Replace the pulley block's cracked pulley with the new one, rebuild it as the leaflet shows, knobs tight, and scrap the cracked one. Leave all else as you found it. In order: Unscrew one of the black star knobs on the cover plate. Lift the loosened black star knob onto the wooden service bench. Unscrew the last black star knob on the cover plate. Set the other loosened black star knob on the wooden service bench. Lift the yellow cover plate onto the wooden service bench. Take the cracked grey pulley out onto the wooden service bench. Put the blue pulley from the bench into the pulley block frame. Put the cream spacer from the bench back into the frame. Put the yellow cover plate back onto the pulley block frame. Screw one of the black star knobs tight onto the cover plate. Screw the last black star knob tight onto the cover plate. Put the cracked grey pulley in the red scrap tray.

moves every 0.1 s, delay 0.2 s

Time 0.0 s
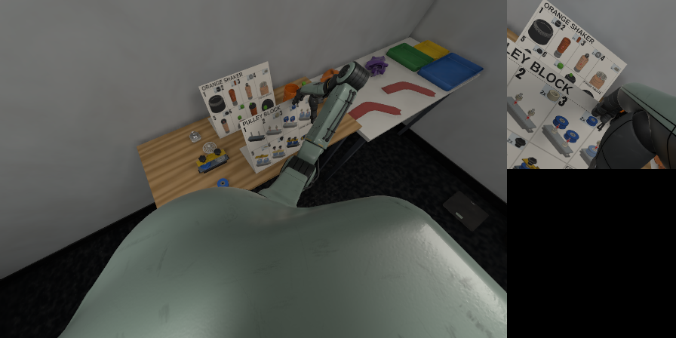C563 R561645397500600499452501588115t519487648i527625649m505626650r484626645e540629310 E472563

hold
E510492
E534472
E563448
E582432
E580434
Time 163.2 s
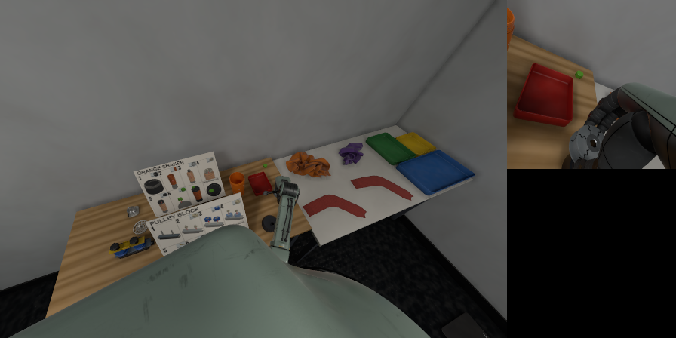C552 R534717382500600500498500600042t520526648i531587650m508588650r487552568e522665265 E561552

R469508542502482501500
R471507541502483501500
R474505535502485500500
R480503527502489500500
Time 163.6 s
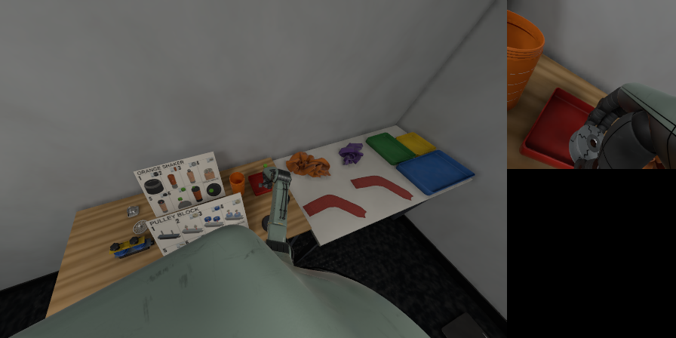C552 R521721399499600501471499596042t520526648i531587650m508588650r487552568e523657284 E561552

R489504515501494501500
R497505505501498501500
R501504500
hold
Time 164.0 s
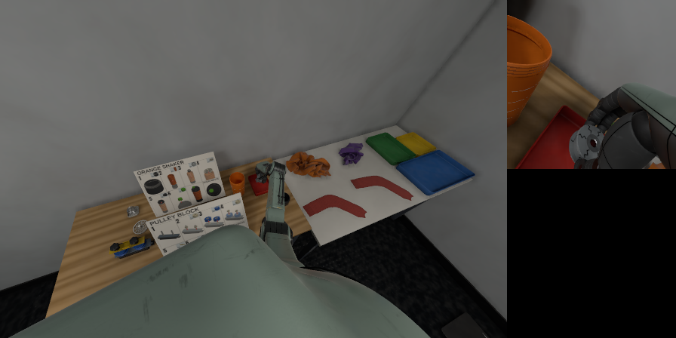C552 R516723405499600501463499593042t520526648i531587650m508588650r487552568e522652293 E561552

hold
hold
R497508499
R495517497
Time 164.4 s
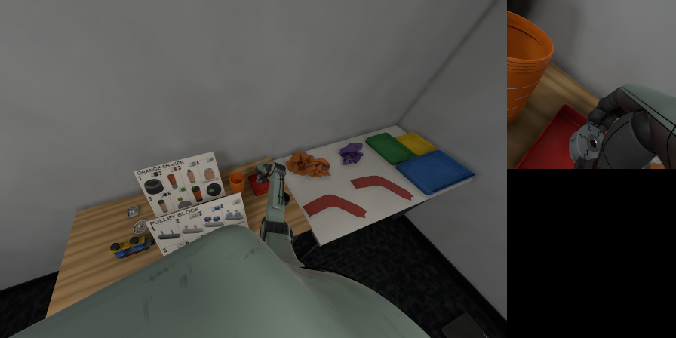C552 R516724405499600502464498593042t520526648i531587650m508588650r487552568e522652293 E561552

R496523497
R498524499
R499520500
R500514500t502512498i499494499m499492498
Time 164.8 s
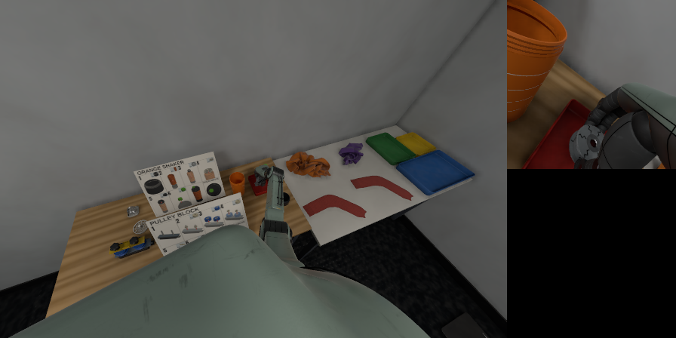C552 R515734404499600501464498593042t520526648i531587650m508588650r487552568e522651295 E561552

R500507500t501504499i500498499m500497499
Rt500499500i500501500m500501500
hold
Rt499500500i500501500m500501500
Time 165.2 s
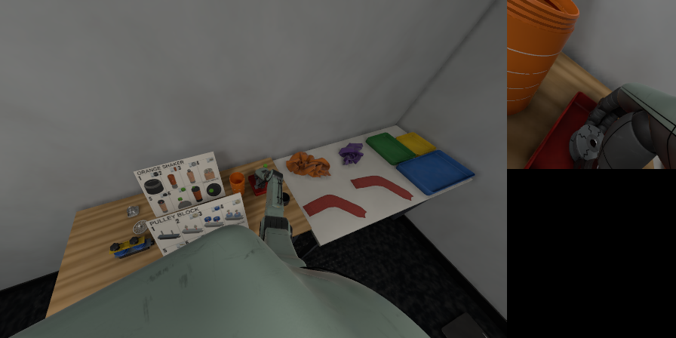C552 R514737404499600502464498593044t520525648i531587650m508588650r487552568e522649297 E561552

Rt500499500i500501500m500501500
Rt500497500i500503500m500504500
Rt500493500i500507500m500508500r500498503
Rt500490500i499512500m500510500r500497507
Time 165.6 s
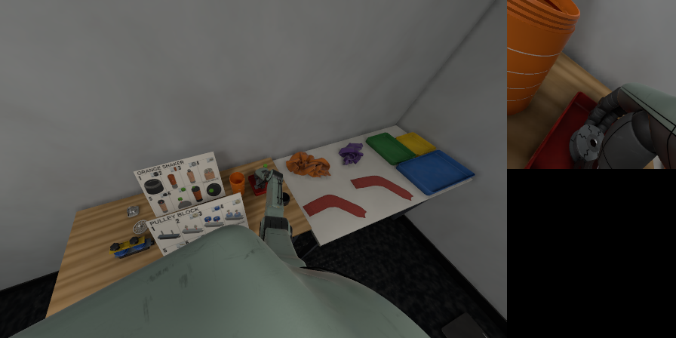C552 R514737404499600502464498593049t520522648i531590650m508592650r487552568e522649297 E561552

Rt500491500i500509500r500497508
Rm500503500r500499507
Rr500499505
hold
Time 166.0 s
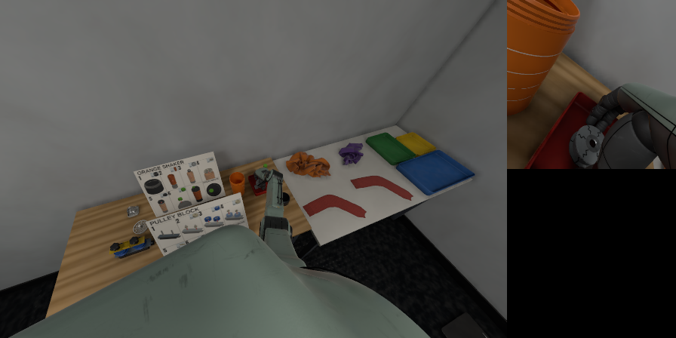C552 R514737404499600502464498593068t520513648i531600650m508600650r487549576e522649297 E561552

Rr500500502
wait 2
R500488500
R500476499
R500468497
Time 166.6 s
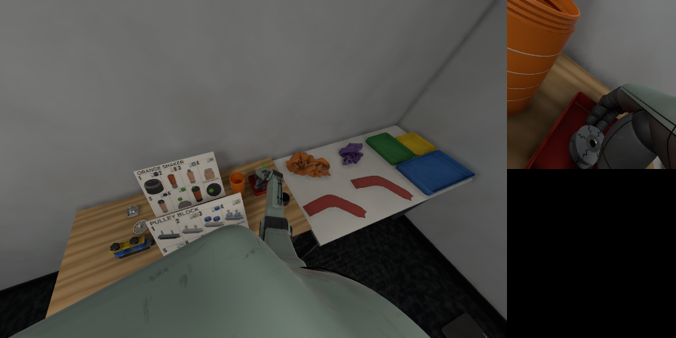C552 R514737404499600502464498593069t520512648i531601650m508600650r487549580e522650296 E561552

R500466493t500499500i500501500m500501500
R499467486t500495500i500504500m500505500
R498471478t500492500i500507500m500508500
R497472471
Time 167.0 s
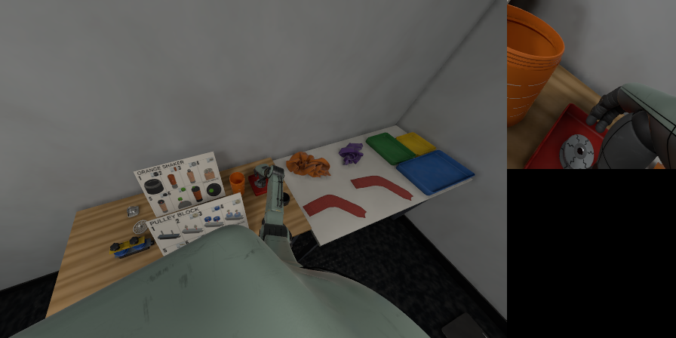C552 R514721401499600502464497593072t520511648i531602650m508602650r487549580e521655288 E561552

R496471467
R496475470
R497482477
R499490488
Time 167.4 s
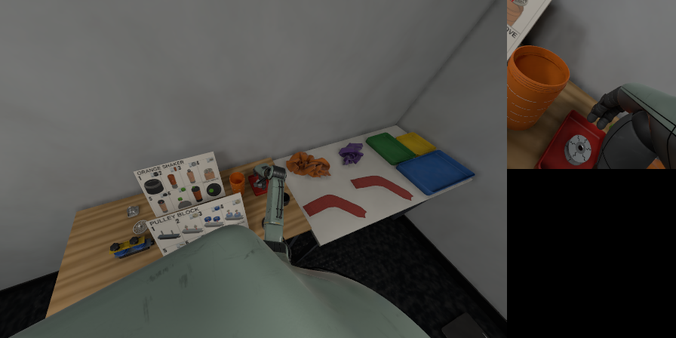C552 R513710389499600503464497593084t520504648i531607650m508608650r487549580e520662274 E561552

hold
R500500500
hold
hold
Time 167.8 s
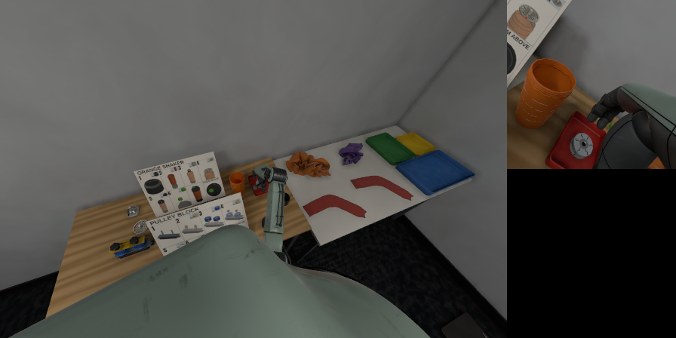C552 R513706384499600502464498593084t520504648i531608650m508608650r487549580e519663272 E561552

hold
hold
hold
hold
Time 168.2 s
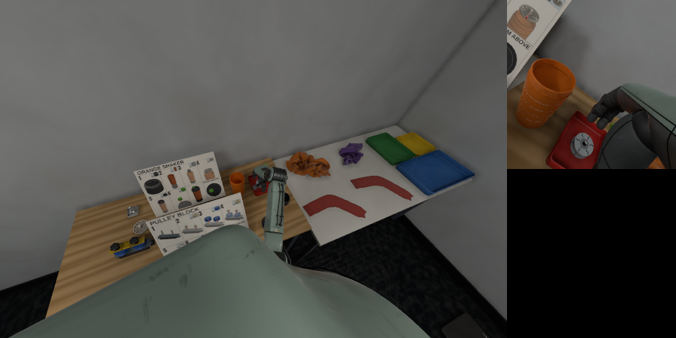C552 R513706384499600502464498593084t520504648i531608650m508608650r487549580e519663272 E561552

hold
hold
hold
hold
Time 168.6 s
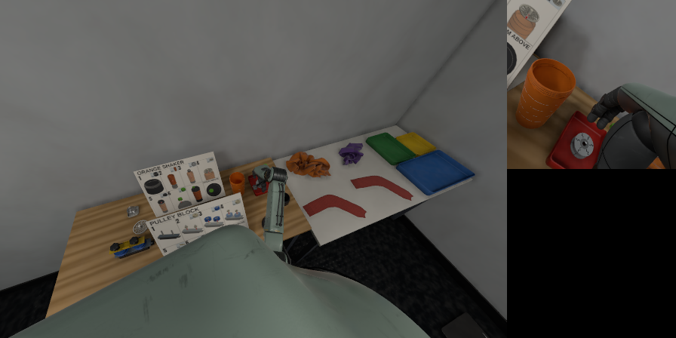C552 R513706384499600502464498593084t520504648i531608650m508608650r487549580e519663272 E561552

hold
hold
hold
hold
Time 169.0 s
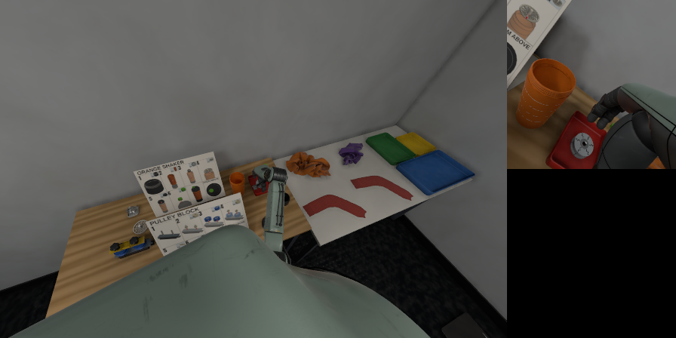C552 R513706384499600502464498593084t520504648i531608650m508608650r487549580e519663272 E561552

hold
hold
hold
hold
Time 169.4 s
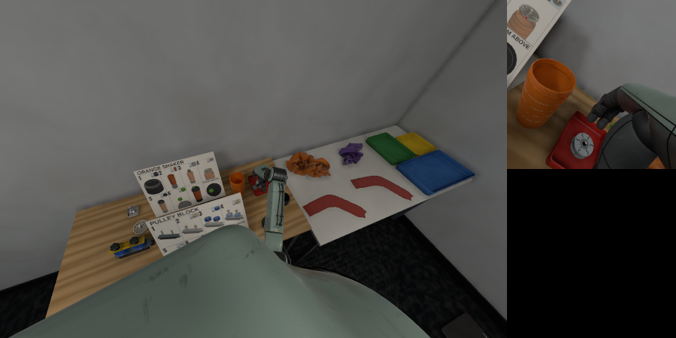C552 R513706384499600502464498593084t520504648i531608650m508608650r487549580e519663272 E561552

done
